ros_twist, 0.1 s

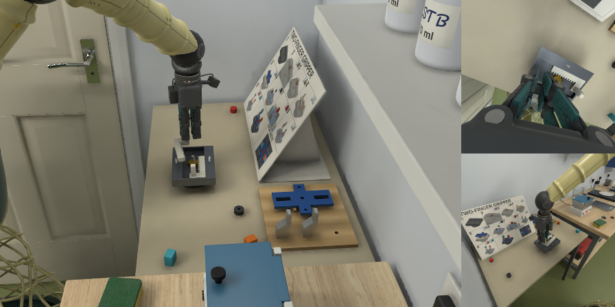R 669 47 66, -1 0 -100, 5 -100 0, 11. Camera 578 -1078 774, 14 81 -57, 98 -18 0

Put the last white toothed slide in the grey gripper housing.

twist: {linear: {x: 0.071, y: 0.022, z: -0.043}, angular: {x: -0.02, y: -0.02, z: -0.53}}
gripper: {position: 0.000}
